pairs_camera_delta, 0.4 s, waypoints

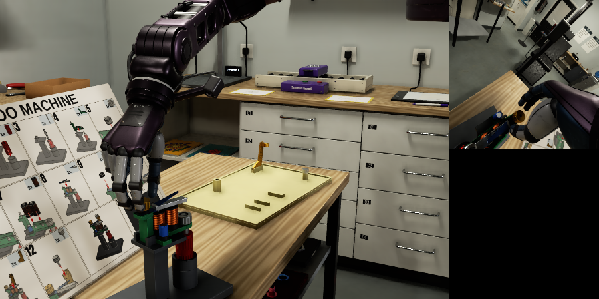R -104 59 641, 1 96 28, -34 26 -90, 33, tips 13 17 104, 20 62 105, 5 63 105, -8 35 50, -18 34 46. Base. Camera 402, 0 -96 -27

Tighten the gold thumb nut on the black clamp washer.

position x=-2 y=+2 z=+0 rotation rx=-0.4 ry=-37.9 rz=-10.6 grip=+1 thumb thumb_x=+0 thumb_y=-1 thumb_z=+0 index index_x=+0 index_y=+1 index_z=+0 middle middle_x=+0 middle_y=+0 middle_z=+0 ring ring_x=+0 ring_y=-1 ring_z=+5 little little_x=+1 little_y=-1 little_z=+3 | base forward=+0 left=+0 turn_left=+0.0
